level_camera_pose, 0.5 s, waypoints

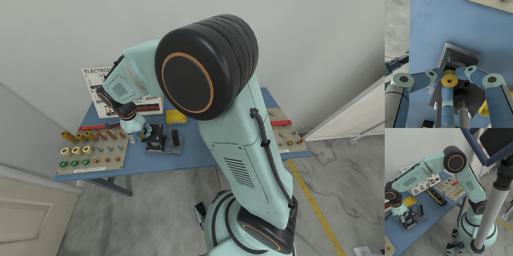R -239 511 318, 0 100 0, 20 0 98, 21, tips 0 -17 146, 16 10 147, -17 7 146. Base. Head -24 54. Camera 1521, 0 81 58, 100 0 0
R440628330500600500520500598021t500500500i500500500m500500500 B500500500 E500500

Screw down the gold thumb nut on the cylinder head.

R440628330500600500520500598036t500491501i506504500m495505500
